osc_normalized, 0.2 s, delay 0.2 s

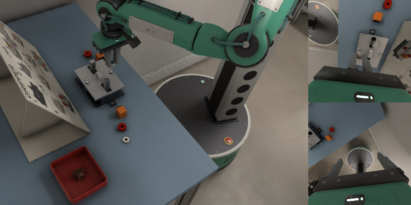R 495 -81 217, 0 0 -100, 0 -100 0, 110. L 547 211 111, 0 1 -100, 93 37 0, 18. Base. Camera 692 951 889, -24 -57 -79, -96 24 12

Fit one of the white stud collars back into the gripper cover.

[-0.002, 0.001, 0.001, 0.000, 0.000, 0.000, -1.00, -0.001, 0.005, -0.003, 0.000, 0.000, 0.000, 0.99, 0.000, 0.000, 0.000]
